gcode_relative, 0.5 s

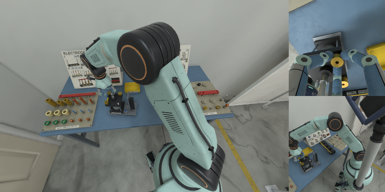R 492 237 1010, 0 0 -100, 37 -93 0, 18, tips 0 -16 146, 15 8 146, -15 10 146. Base. Head -24 54. Camera 39 181 1520, 53 -24 -81, -41 -91 0

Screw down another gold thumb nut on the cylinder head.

G91 G1 X-0.1 Y0.9 Z1.0 A0.0 B0.0 C-6.9 S23.2
M100 (thumb) 0.0 -17.8 7.4
M100 (index) 21.3 11.0 11.2
M100 (middle) -20.7 13.0 10.9
